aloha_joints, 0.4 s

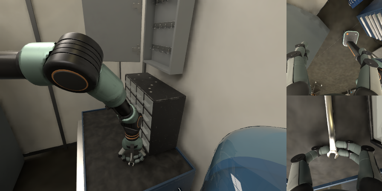R joints -55 108 88 -73 35 -115, 367 -587 -1, 2 -3 -100, 42 -91 4, 15, tips 0 -19 129, 12 11 131, -12 17 130. L joints 19 133 90 -48 109 -90, 323 497 550, 0 0 -100, 0 -100 0, 126, tips 0 75 145, 12 -74 147, -12 -74 147. Torso joints 860. Camera -43 -774 547, 85 32 -42, 37 -93 5
[0.324, 2.314, 1.565, -0.829, 1.898, -1.574, 1.00, 0.000, 0.075, 0.145, 0.012, -0.074, 0.147, -0.012, -0.074, 0.147, -0.954, 1.891, 1.541, -1.266, 0.608, -2.008, 0.12, 0.000, -0.019, 0.129, 0.012, 0.011, 0.131, -0.012, 0.017, 0.130, 0.860]

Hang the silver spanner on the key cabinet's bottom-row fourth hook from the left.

[0.325, 2.314, 1.566, -0.829, 1.899, -1.574, 1.00, 0.000, 0.075, 0.145, 0.012, -0.074, 0.147, -0.012, -0.074, 0.147, -0.914, 1.856, 1.564, -1.330, 0.643, -1.987, 0.00, 0.000, -0.015, 0.128, 0.012, 0.009, 0.130, -0.012, 0.015, 0.130, 0.859]
